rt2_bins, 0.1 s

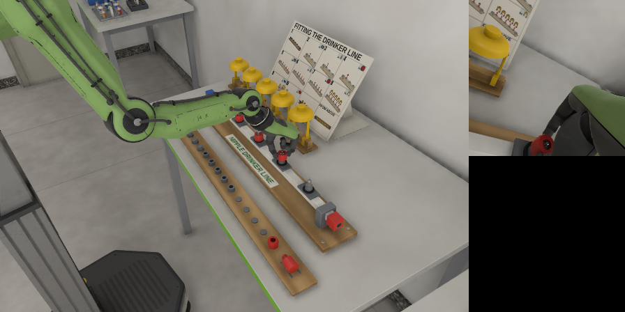R 540 -350 113, 0 0 -100, 87 -48 0, 12, tips 15 27 124, 15 63 125, 6 45 63, -10 42 56. Base. Camera -48 -939 786, 45 63 -63, 78 -62 -7

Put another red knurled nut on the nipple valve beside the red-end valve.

0 128 128 127 128 128 128 255 128 128 128 128 128 128 128 128 128 128 128 128 128 128 128
